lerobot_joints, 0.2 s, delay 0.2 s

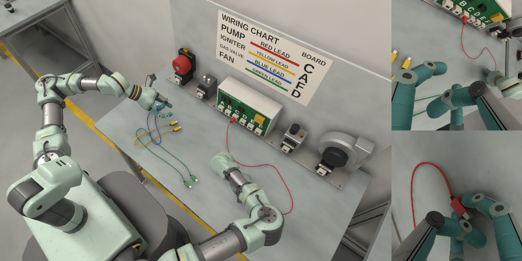R joints 84 26 -110 98 110 -135 21, 522 -263 880, 19 -66 -73, -19 70 -68, 26, tips 0 28 102, 15 9 147, -16 9 147. L joints 83 70 -75 126 96 -58 -145, 507 212 1080, 55 -53 -64, 50 -41 77, 36, tips 0 -29 102, 21 -12 147, -21 -12 147. Torso joints 379. Base. Camera 163 -315 1896, 35 39 -85, 71 -71 -3
{"right_j1.pos": 84.2, "right_j2.pos": 25.7, "right_j3.pos": -109.7, "right_j4.pos": 98.2, "right_j5.pos": 110.3, "right_j6.pos": -135.4, "right_j7.pos": 21.2, "right_grip.pos": 19, "right_thumb_x.pos": 0.0, "right_thumb_y.pos": 28.1, "right_thumb_z.pos": 102.3, "right_index_x.pos": 15.1, "right_index_y.pos": 8.6, "right_index_z.pos": 147.4, "right_middle_x.pos": -15.7, "right_middle_y.pos": 9.0, "right_middle_z.pos": 147.3, "left_j1.pos": 83.4, "left_j2.pos": 69.5, "left_j3.pos": -75.4, "left_j4.pos": 126.2, "left_j5.pos": 95.5, "left_j6.pos": -57.7, "left_j7.pos": -145.2, "left_grip.pos": 25, "left_thumb_x.pos": 0.0, "left_thumb_y.pos": -28.6, "left_thumb_z.pos": 102.4, "left_index_x.pos": 21.2, "left_index_y.pos": -12.1, "left_index_z.pos": 146.9, "left_middle_x.pos": -21.3, "left_middle_y.pos": -12.2, "left_middle_z.pos": 147.0, "t1.pos": 379.2, "forward.pos": 0.0, "left.pos": 0.0, "turn_left.pos": 0.0}

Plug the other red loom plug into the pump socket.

{"right_j1.pos": 84.3, "right_j2.pos": 25.8, "right_j3.pos": -109.7, "right_j4.pos": 98.2, "right_j5.pos": 110.3, "right_j6.pos": -135.4, "right_j7.pos": 21.3, "right_grip.pos": 7, "right_thumb_x.pos": 0.0, "right_thumb_y.pos": 28.1, "right_thumb_z.pos": 101.7, "right_index_x.pos": 11.0, "right_index_y.pos": 6.2, "right_index_z.pos": 147.7, "right_middle_x.pos": -11.3, "right_middle_y.pos": 6.7, "right_middle_z.pos": 147.4, "left_j1.pos": 83.4, "left_j2.pos": 69.6, "left_j3.pos": -75.4, "left_j4.pos": 126.2, "left_j5.pos": 95.5, "left_j6.pos": -57.7, "left_j7.pos": -145.2, "left_grip.pos": 25, "left_thumb_x.pos": 0.0, "left_thumb_y.pos": -28.5, "left_thumb_z.pos": 101.6, "left_index_x.pos": 21.7, "left_index_y.pos": -11.9, "left_index_z.pos": 147.1, "left_middle_x.pos": -20.9, "left_middle_y.pos": -11.7, "left_middle_z.pos": 147.3, "t1.pos": 379.2, "forward.pos": 0.2, "left.pos": 0.0, "turn_left.pos": 0.0}
